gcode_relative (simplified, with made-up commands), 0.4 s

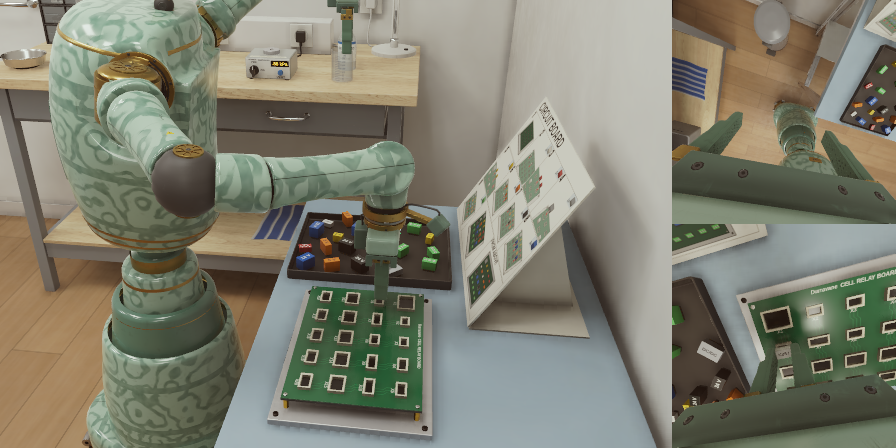R 501 -389 62, 0 1 -100, -9 -100 -1, 20. L 428 211 317, 0 0 -100, 0 -100 0, 110. Base. Camera 461 -1265 654, -3 88 -48, 100 4 0

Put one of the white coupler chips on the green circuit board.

T1 G91 G1 X-2.6 Y0.0 Z-7.5 A0.0 B0.0 C0.0 S0.0
